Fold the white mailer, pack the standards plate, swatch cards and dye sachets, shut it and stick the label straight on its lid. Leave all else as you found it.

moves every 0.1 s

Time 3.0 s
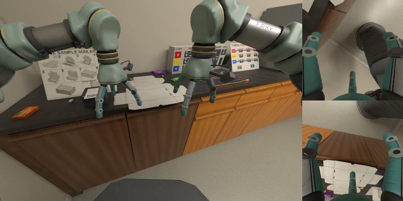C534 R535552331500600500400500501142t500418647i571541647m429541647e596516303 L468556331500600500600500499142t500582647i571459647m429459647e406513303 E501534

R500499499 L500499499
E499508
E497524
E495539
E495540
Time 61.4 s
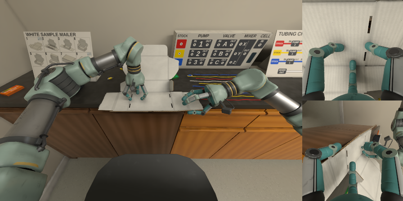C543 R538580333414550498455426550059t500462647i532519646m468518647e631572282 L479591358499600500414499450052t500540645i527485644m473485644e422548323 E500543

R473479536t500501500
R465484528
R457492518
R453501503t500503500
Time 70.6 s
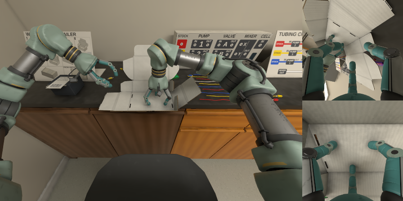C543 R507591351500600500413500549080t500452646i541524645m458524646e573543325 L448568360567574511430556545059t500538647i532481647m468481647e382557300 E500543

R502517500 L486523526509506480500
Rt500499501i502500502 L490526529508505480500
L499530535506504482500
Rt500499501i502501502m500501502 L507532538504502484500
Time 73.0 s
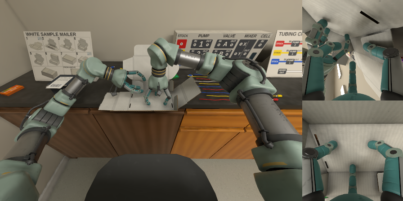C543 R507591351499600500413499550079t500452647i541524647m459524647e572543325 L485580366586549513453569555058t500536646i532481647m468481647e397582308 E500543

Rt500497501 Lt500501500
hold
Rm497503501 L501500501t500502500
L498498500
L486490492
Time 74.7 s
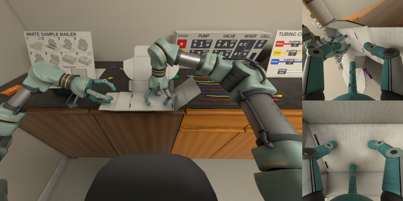C543 R507591351499600500413499550080t500452646i541524646m458524646e573543326 L451578341586551507449586495059t500537647i532481647m468481647e371578281 E500543

L492510458460482497500
Rt500495501 L494507471472488498500
Ri509506501
L500500497
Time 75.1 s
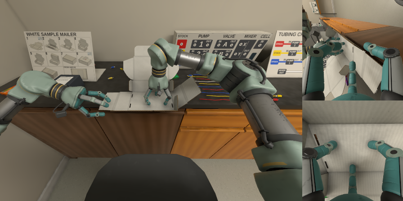C543 R507591351499600500413499549080t500452646i541524646m458524646e573543326 L449581327587550502458576450059t500537647i532481647m468481647e366578271 E500543

Rm496504501
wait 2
Ri509507501m495505501
Ri510507501 L502500501
Ri510507502 L503500502
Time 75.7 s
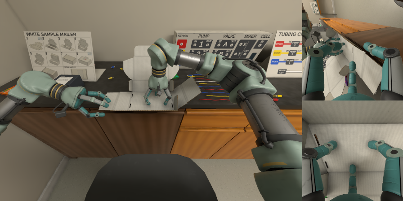C543 R507591351499600500413499550080t500452646i541524646m458524646e573543326 L449581327587550502458575450059t500537647i532481647m468481647e366578271 E500543

hold
L502499502
hold
Rt500494502
hold
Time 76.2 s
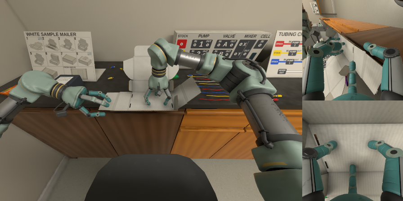C543 R507591351499600500413499550080t500452646i541524646m459524646e573543326 L449581328587550502458576450059t500537647i532481647m468481647e366578271 E500543

L507501501
Rm494504502 L524504502
Rt500493501i511507502 L539503507
Rt500493500i511508501 L541496517
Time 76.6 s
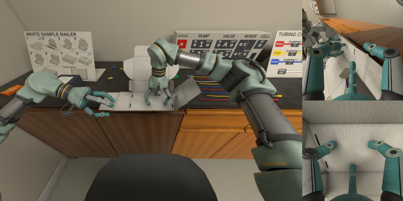C543 R507591351500600500413500550079t500452647i541524647m458524647e572542326 L455582328587550502458575450059t500537647i532481647m468481647e369580276 E500543

Rm494505501 L532486527
L526481534
L527481534
Ri512508501 L536486527
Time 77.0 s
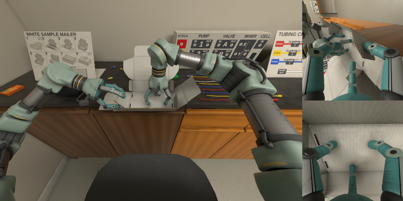C543 R507591351499600501413499550080t500452647i541524647m459524647e573543326 L466577339587550501458575450060t500539647i532481647m468481647e378580290 E500543

L543493517
L546501503t500498499
Ri512509501 L542508493
L533514485
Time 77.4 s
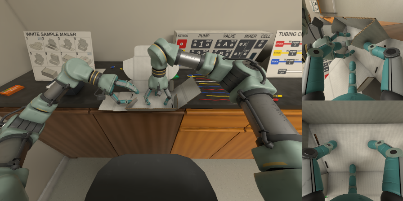C543 R507591351499600500413499550080t500452647i541524647m459524647e572543325 L480576342587550501457575450059t500537646i532481647m468481647e387581299 E500543

Rm493505500 L522515485
L512510490
hold
Lt500501501
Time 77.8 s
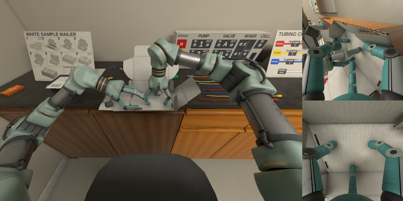C543 R507591351499600500413499550080t500452647i541524647m458524646e572543325 L486580338587550502458575450058t500536646i532481647m468481647e388584299 E500543

Ri513509501
Ri513509500
hold
L496497503t500501500
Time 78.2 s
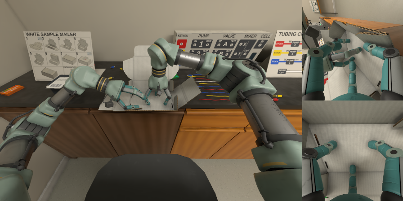C543 R507591351499600500413499550081t500452646i542524646m458525646e572543325 L486580338587550502458575450058t500537647i532481647m468481647e388584299 E500543

L482487510
Rm494504502 L466479515t500502500
L451479513
Ri512508501 L444486506t500501500
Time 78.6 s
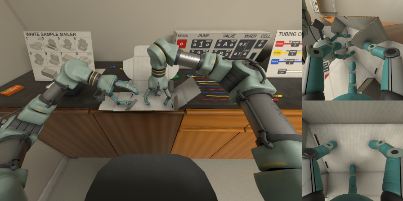C543 R507591351500600500413500550081t500452646i543525646m458525646e572543325 L476575342587550502458576450059t500538647i532481647m468481647e384580297 E500543

L441491502
Ri511508501 L446493502498500500500t500505500i505497500m494497500e478491478
L466496505494500498500t500511500i510494500m490494500
L486499509490500497500t500505500i505497500m495498500
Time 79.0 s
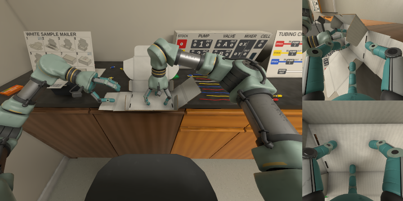C543 R507591351500600501413499550082t500452646i543525646m458524647e573543326 L457572342587549501459575448069t500543647i536479647m463479647e376576289 E500543

Ri510507501 L499502512487500496500t500509500i509495500m491495500
Rt500494501i510507502 L502502514487500495500t500504500i504497500m496498500
L502503513487500495500t500512500i511494500m489494500
L502503513487500495500t500504500i504498500m496498500
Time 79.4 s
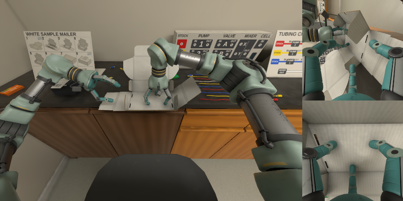C543 R507591351499600501413499550082t500452646i543525646m458524647e572543325 L456573346590543494463568437087t500552647i544474647m456474647e379577293 E500543

L502503513486500495500t500510500i509495500m491495500
Rt500495501i509507502 L502502513486500495500t500504500i504497500m496497500
L502503512486500495500t500512500i511494500m489494500
Ri509506501 L502503512487500495500t500504500i504498500m496498500
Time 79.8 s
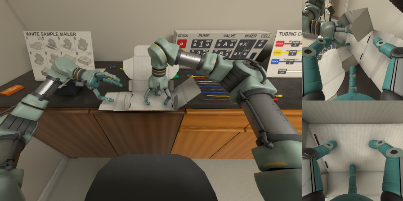C543 R507591351499600500413499549082t500452647i543525647m458524647e573543325 L457574350593535487467559426106t500561647i553469647m447470647e383578297 E500543

L504505513487500495500t500510500i509495500m491495500
L510508512488500496500t500503500i503498500m497498500
Ri508506501 L520514509491500497500t500510499i509495499m491495499
Rm494505501 L526517504t500515498i514492498m486492498
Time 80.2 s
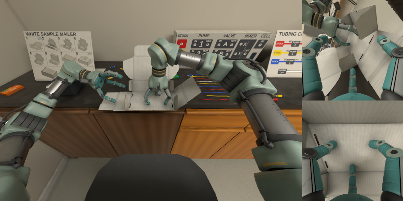C543 R507591351499600500413499550082t500452647i543525647m458524647e573543325 L460576354594528482470549418123t500570647i560465647m440465647e388580301 E500543

L521513501498500500500t500521494i520488493m480488493
Lt500525488i522487487m478487487
Lt500526482i524486483m476486483
Rt500496500i507505500m494504500
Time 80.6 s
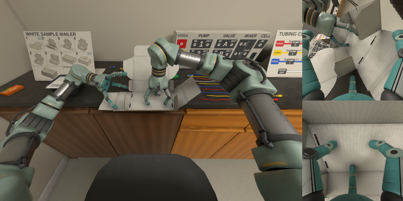C543 R507591351499600500413499550082t500452647i543525647m458524647e572543325 L465579354594527481470548417142t500600635i585451636m414451636e390582302 E500543

hold
Ri507505501
hold
Rt500496501i506504502
hold
Rm494504502
Ri505504502
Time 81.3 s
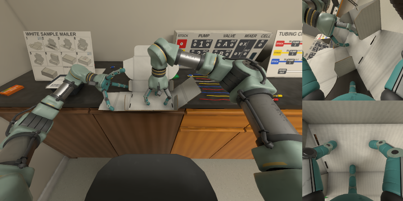C543 R507591351499600500413499549082t500452646i543525646m458524646e572543325 L465579354594527481470548417142t500608627i595445629m404445628e390582302 E500543

hold
hold
L511500500499499500500
Rt500497502 L521500500
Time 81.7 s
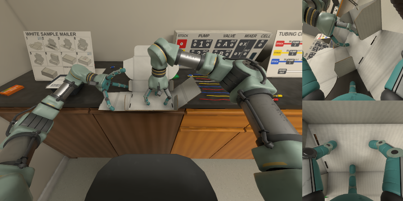C543 R507591351499600501413499549082t500451646i543525646m458524646e573543325 L466580354594527482470547417142t500608627i595445629m404445628e390582302 E500543

Ri505503502 L529500499
Rm495505501 L529499500
Ri504503502 L521497499502500500500
L511494497505500500500
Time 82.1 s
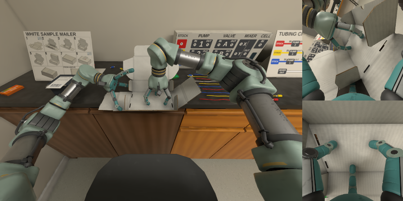C543 R507591351500600500413500549082t500452647i543525647m458524647e572542325 L474579354594527482470547417142t500608627i595445629m404445628e394585304 E500543

L504491494509500500500
Rt500497500i504502501 L501489491511500500500
L502491489512499500500
Ri503502501 L502494488511498500500m501499501
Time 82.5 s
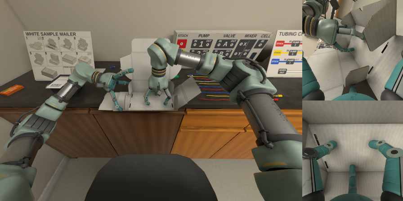C543 R507591351499600500413499549082t500452647i543525647m458524647e572542325 L475576351595530487471558424142t500608627i595445629m403445628e392584302 E500543

L503500489510498500500
L503504491510497499500
L506506495507494499500m504501503
L510504498504490498500e498517488
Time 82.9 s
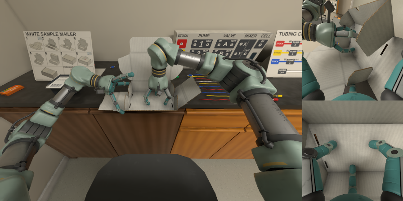C543 R507591351499600500413499549082t500452646i543525646m458524647e572543325 L476578349595530495476566429142t500608627i595445629m403444628e389587298 E500543

Ri502501502 L512501500501488497500m504501503
L512499501500487497500
L509499501500491497500
Lm503502502
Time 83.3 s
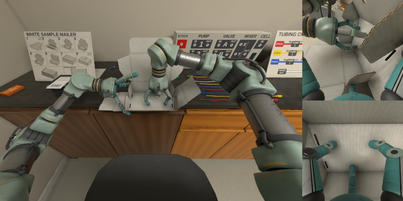C543 R507591351499600500413499549082t500452646i543525647m458524647e573543325 L480578349596527508487567427142t500608627i595445629m404444628e388593294 E500543

hold
Ri501501502
Rt500498501m496505501
Lm499499499
L503499500t500501500
